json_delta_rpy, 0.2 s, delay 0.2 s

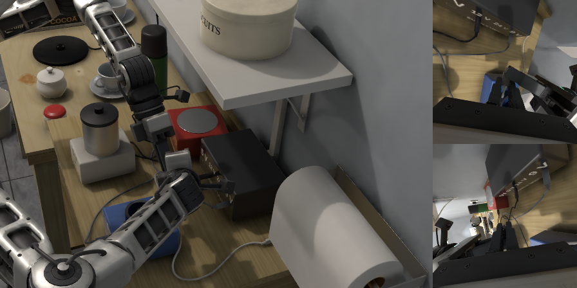R 455 -168 125, 30 81 -51, 0 -54 -84, 7. L 430 -157 125, 14 -53 -83, 0 -84 54, 15. Camera 130 -1008 954, 33 69 -64, 92 -38 6

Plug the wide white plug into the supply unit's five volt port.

{"right": {"position": {"x": 0.5, "y": 0.5, "z": 0.1}, "grip": 0.26}, "left": {"grip": 0.00}}
